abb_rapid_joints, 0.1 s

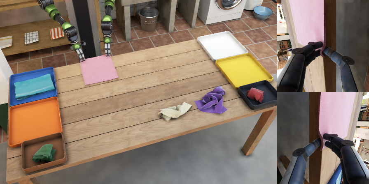R joints -26 -24 99 -3 -62 12, 390 -98 11, 76 20 -61, 59 16 79, 1, tips 0 -8 147, 12 9 147, -12 11 148. L joints -22 -25 99 -2 -62 7, 390 116 10, 76 -20 -62, -60 16 -79, 0, tips 0 7 145, 12 -8 147, -12 -7 147. Torso joints 748. Base. Camera 2057 -150 1393, -64 20 -74, 31 95 0
T_ROB_R: MoveAbsJ [-26.0,-24.2,98.6,-2.7,-62.3,12.1], vmax, fine, tool0;
T_ROB_R: g_MoveTo 1.0;
T_ROB_R: Set_thumb [0.0,-8.2,147.3];
T_ROB_R: Set_index [11.5,8.6,147.3];
T_ROB_R: Set_middle [-11.5,11.4,148.3];
T_ROB_L: MoveAbsJ [-21.5,-24.7,98.9,-1.9,-62.4,7.2], vmax, fine, tool0;
T_ROB_L: g_MoveTo 0.0;
T_ROB_L: Set_thumb [0.0,7.3,145.0];
T_ROB_L: Set_index [11.5,-8.0,146.8];
T_ROB_L: Set_middle [-11.5,-7.5,146.8];
Set_torso [747.8];
Set_base [0.0,0.0,0.0];

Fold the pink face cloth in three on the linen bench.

T_ROB_R: MoveAbsJ [-25.6,-24.4,100.4,-2.5,-63.9,11.6], vmax, fine, tool0;
T_ROB_R: g_MoveTo 0.0;
T_ROB_R: Set_thumb [0.0,4.5,141.5];
T_ROB_R: Set_index [11.5,0.0,143.7];
T_ROB_R: Set_middle [-11.5,0.7,144.3];
T_ROB_L: MoveAbsJ [-21.3,-25.1,101.0,-1.8,-64.2,6.9], vmax, fine, tool0;
T_ROB_L: Set_thumb [0.0,0.6,142.1];
T_ROB_L: Set_index [11.5,-1.9,144.5];
T_ROB_L: Set_middle [-11.5,-1.1,144.1];
Set_base [0.0,0.1,0.0];
